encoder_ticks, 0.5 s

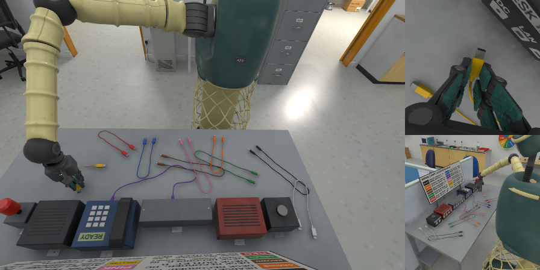R joints 121 65 22 84 -70 -54 -20, 681 -693 870, 0 0 -100, 42 -91 0, 15. Torso joints 737. Base. Camera 1024 -234 1593, -64 7 -77, 3 100 6
3430,2788,2295,3005,1254,1436,1818,15,737,0,0,2048

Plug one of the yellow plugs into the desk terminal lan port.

3415,2757,2284,2969,1307,1447,1998,0,732,0,0,2048
